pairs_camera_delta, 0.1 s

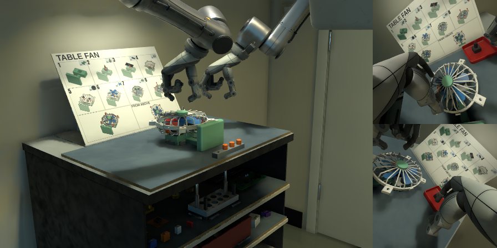R 101 -84 1262, 1 97 25, -98 -4 21, 22, tips 15 24 122, 17 78 123, 7 47 80, -11 44 71. L -14 -67 1110, 5 97 24, 86 8 -50, 29, tips 15 -20 122, 16 -82 123, 7 -47 80, -11 -44 71. Camera 346, -2 -97 -25

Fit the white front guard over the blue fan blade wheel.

R: position x=+0 y=+0 z=+0 grip=+1 thumb thumb_x=+0 thumb_y=+0 thumb_z=+0 index index_x=+0 index_y=+0 index_z=+0 middle middle_x=+0 middle_y=+0 middle_z=+0 ring ring_x=+0 ring_y=+0 ring_z=+0 | L: position x=-1 y=-7 z=+23 rotation rx=+0.4 ry=+10.3 rz=+4.2 grip=-1 thumb thumb_x=+0 thumb_y=+0 thumb_z=+0 index index_x=+0 index_y=+0 index_z=+0 middle middle_x=+0 middle_y=+0 middle_z=+0 ring ring_x=+0 ring_y=+0 ring_z=+0
